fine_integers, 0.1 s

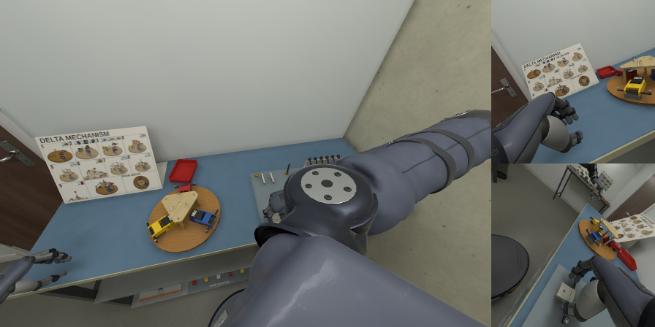R 164 -390 51, 0 0 -100, 72 69 0, 42, tips 15 18 124, 23 76 126, 6 75 125, -10 40 66, -21 39 60. L 613 143 101, -1 -47 -88, -68 65 -34, 20, tips 15 -30 124, 21 -64 126, 4 -64 125, -12 -65 122, -27 -67 110. Base. Head -55 46. Camera 96 -67 663, 40 -57 -72, -82 -57 0
16363,-38964,5132,12341,28867,58,4211,1490,1836,12440,2340,7573,12581,642,7522,12531,-958,4006,6618,-2089,3887,5972,61257,14319,10092,10466,-26888,6647,1981,1511,-2956,12440,2097,-6440,12555,407,-6436,12498,-1245,-6473,12168,-2747,-6682,10959,0,0,0,-9679,7981

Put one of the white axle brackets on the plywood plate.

16298,-38886,5028,12347,28871,41,4166,1531,1869,12420,2336,7568,12583,647,7485,12569,-1011,4001,6601,-2140,3906,5945,61253,14333,10091,10467,-26888,6649,1942,1509,-2965,12440,2093,-6408,12562,408,-6403,12522,-1249,-6530,12173,-2739,-6750,10955,-2,0,-2,-9673,7982
